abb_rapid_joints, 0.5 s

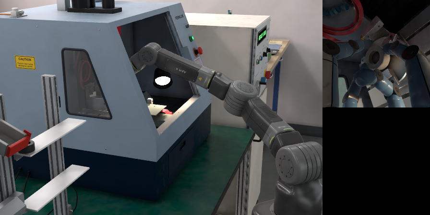R joints -88 -69 -81 47 97 -55 4, 424 -699 374, 59 -58 -57, -41 40 -82, 1, tips 0 -37 147, 26 0 149, 0 -21 94, -26 0 149. Camera 890 950 849, -38 -87 -32, -92 40 -1
MoveAbsJ [-87.9,-69.3,-80.9,47.5,96.6,-55.2,3.5], vmax, fine, tool0;
g_MoveTo 0.6;
Set_thumb [0.0,-37.2,146.6];
Set_index [26.1,0.1,148.9];
Set_middle [0.0,-20.6,94.5];
Set_ring [-26.4,-0.2,149.0];

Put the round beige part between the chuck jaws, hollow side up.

MoveAbsJ [-87.4,-69.6,-81.1,48.6,96.3,-54.6,4.1], vmax, fine, tool0;
g_MoveTo 0.1;
Set_thumb [0.0,-37.7,146.4];
Set_index [14.1,-0.1,144.6];
Set_middle [0.0,-20.6,94.3];
Set_ring [-14.6,-0.1,144.7];
